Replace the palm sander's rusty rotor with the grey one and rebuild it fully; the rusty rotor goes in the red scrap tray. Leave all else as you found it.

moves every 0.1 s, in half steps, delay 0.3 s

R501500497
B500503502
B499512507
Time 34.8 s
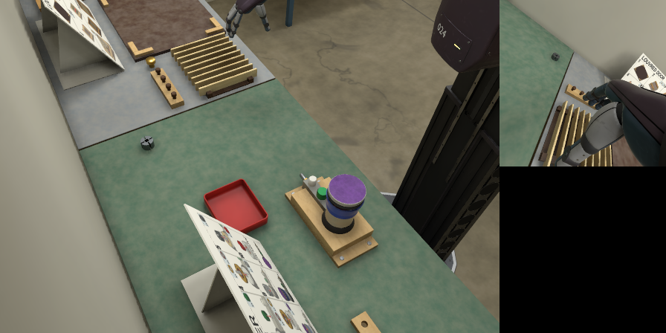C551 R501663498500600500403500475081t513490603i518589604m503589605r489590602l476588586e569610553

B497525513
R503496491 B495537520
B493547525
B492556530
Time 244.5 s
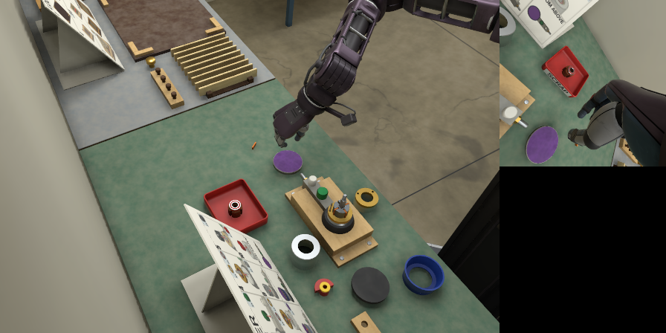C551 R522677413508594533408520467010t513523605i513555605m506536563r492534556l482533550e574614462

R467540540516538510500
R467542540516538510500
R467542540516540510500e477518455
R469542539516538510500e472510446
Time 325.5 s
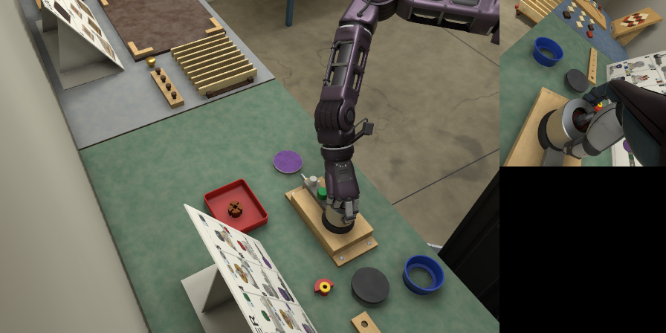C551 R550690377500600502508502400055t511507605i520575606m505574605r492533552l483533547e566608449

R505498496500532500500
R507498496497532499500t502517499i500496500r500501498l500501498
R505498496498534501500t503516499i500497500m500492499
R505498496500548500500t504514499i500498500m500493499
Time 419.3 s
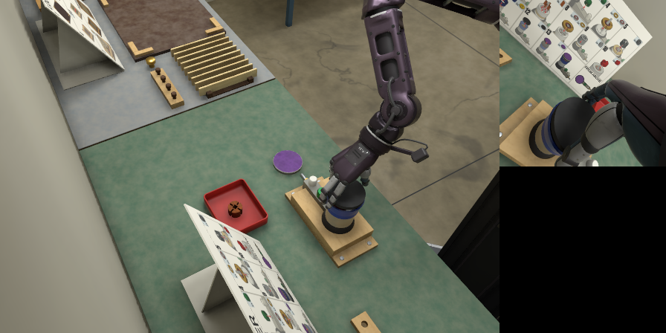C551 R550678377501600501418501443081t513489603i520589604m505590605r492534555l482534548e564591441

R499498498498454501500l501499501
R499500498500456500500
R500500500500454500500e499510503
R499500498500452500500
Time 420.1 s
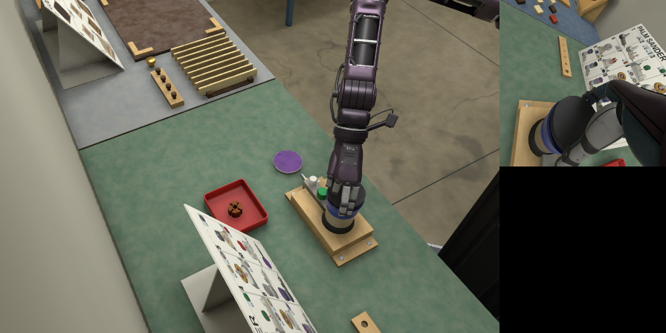C551 R550678377500600501488501401081t513489603i520589604m505590605r492534555l482533550e567595450

R504500499500412500500
R503500497500394500500e472528440
R503498497500386500500
R501498497500384500500
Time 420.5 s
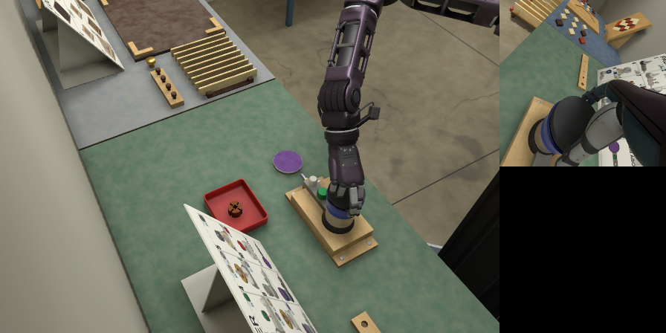C551 R550678377500600500531501405081t513489603i520589604m505590605r492534555l482533550e566606450

R501498497500384500500
R502500499500410500500e479488416
R502500499503450501500
hold
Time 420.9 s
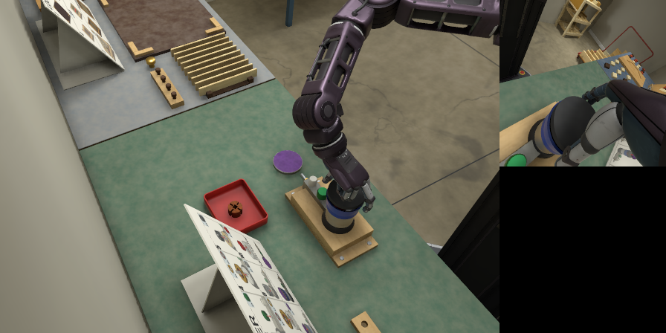C551 R550678377500600500582500443081t513489603i520589604m505590605r492534555l482533550e562609439

hold
R503498501
Rt500505501i500495501m500495500
hold
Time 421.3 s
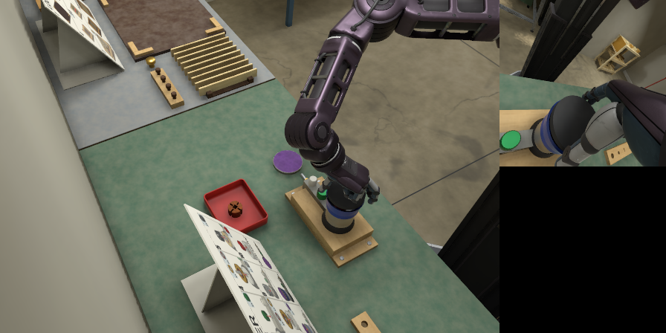C551 R550678377500600500598500480081t513489603i520589604m505590605r492534555l482533550e559607428

Rt500505501i500495500m500495500
Rt500506500i500503499m500495500
R500500500500510500500t500501500m500495500
R500500500500550500500m500495500
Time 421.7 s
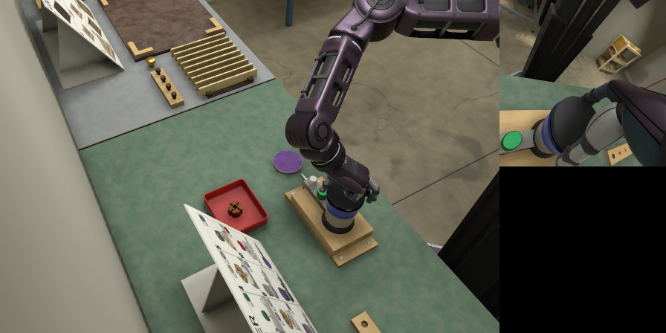C551 R550678377500600500598500480078t513494604i520584606m505586605r492534555l482533550e559607428

R502500499500592500500t500503501i500501500m500499500e516494577
R503500501499618503500t500514501i500496501m500495500r500500499l500500499
R503498501499624503500t501524501i500491502m500490500r500500497l500500498
R504498499498624501500t502528499i499487502m500485499
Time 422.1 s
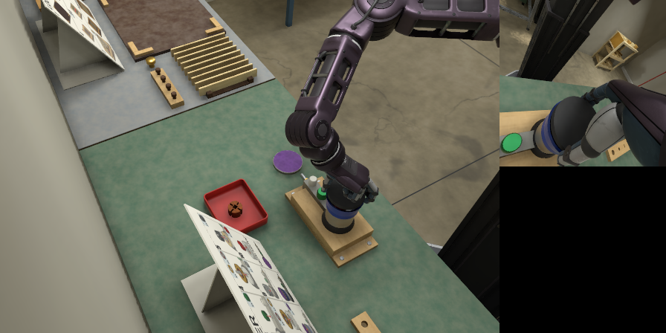C551 R550678377500600500593500462076t513495604i520586605m505582605r492534555l482533550e561607435

R503498497500618500500m499484499l501500498
R503498497498596501500m499483499r500500498l501501498
R503498497498570501500i499489502r500500498
R501498497498556501500t502527499i499490502m500484499r500500498l500500498
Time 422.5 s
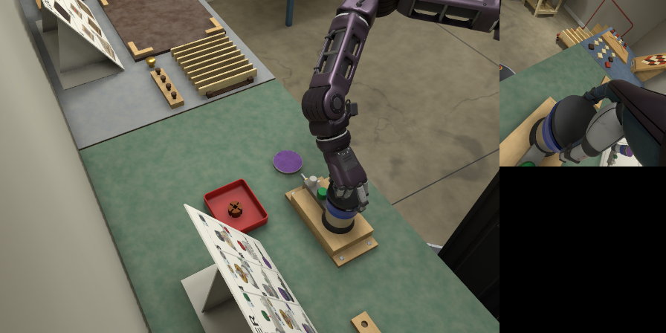C551 R550678377499600501546501411071t512500605i520584606m506582605r492534553l482533548e565605447

R503498497499550498500e503468497
R505498496499554498500m500485499r500500498l500500498e507508517
R505500496499564498500
R501498497500576500500
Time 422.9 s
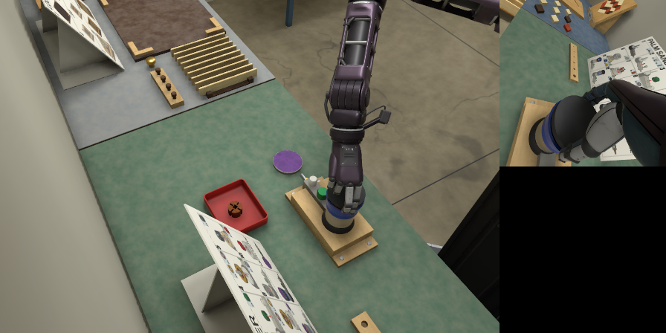C551 R550679377499600501495501400070t513499605i520583606m505581605r492534551l483534546e567598452

R501498497501586502500r500501498l500501499
R501498496501602502500
R501498496499608503500
R501498496499596503500
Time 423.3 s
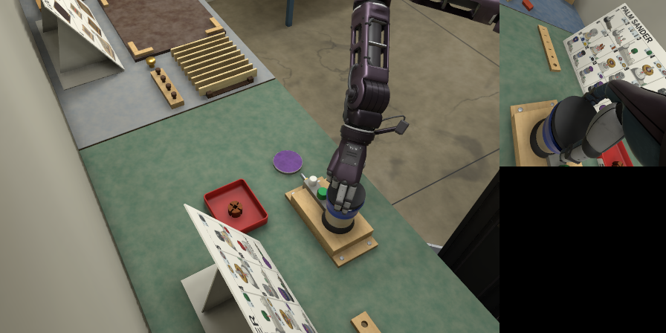C551 R550678377501600501457501410070t511499605i520583606m505581605r492534549l482534544e569602455

R501498497501572502500t504527499r499501499l500501499e478516452
R499498498503540501500
hold
hold
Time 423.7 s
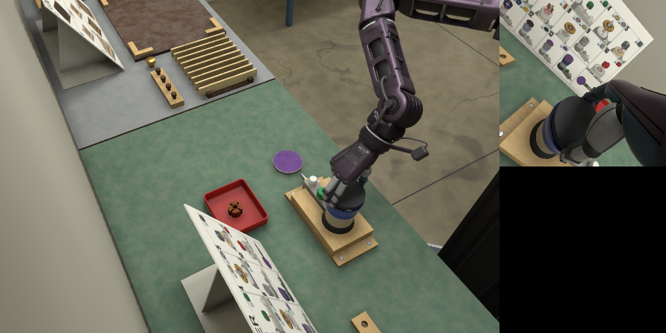C551 R550678377501600500411500454070t511499605i520583606m505581605r492535547l482535543e567610451

R501498497500530500500e490498474
R503498495500558500500e473464429
R501498496502574499500
R499498496503556501500e478420404
